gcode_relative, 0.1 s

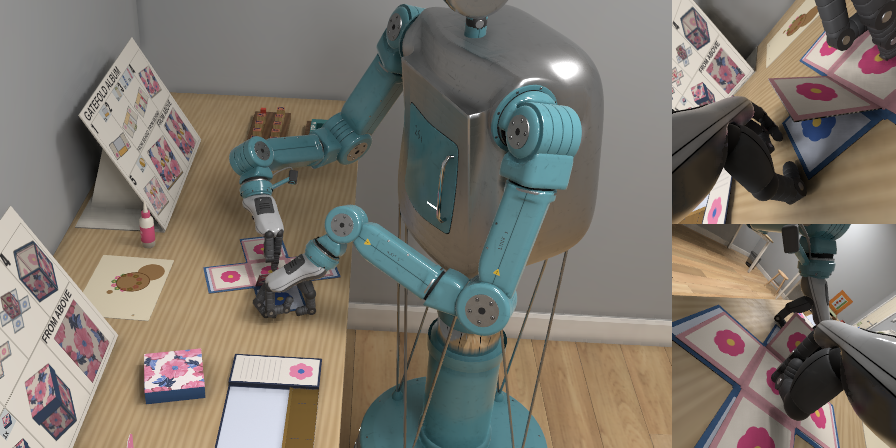R 424 -71 15, 3 22 -97, 11 97 22, 0, tips 21 44 80, 17 48 124, 6 44 75. L 447 77 -4, 5 10 -99, -99 12 -3, 21, tips 16 -21 106, 17 -70 107, 6 -44 73. Base. Camera 857 1322 1040, -32 -78 -54, -93 36 3

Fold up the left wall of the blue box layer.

T2 G91 G1 X-0.1 Y-3.8 Z-0.3 A0.0 B0.0 C0.0 S22.1
T2 M100 (thumb) -0.2 2.0 0.6
T2 M100 (index) -0.6 -3.3 0.7
T2 M100 (middle) 0.0 -0.1 1.9
